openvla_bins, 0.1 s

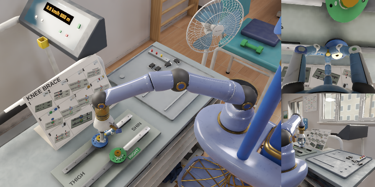R -165 202 1298, -1 70 72, -92 27 -27, 7, tips 0 -12 132, 10 6 132, -10 6 132. Base. Camera 1138, 1 -69 -72

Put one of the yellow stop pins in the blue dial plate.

128 128 128 128 128 128 0 128 128 128 128 128 128 128 128 128 128 128 128
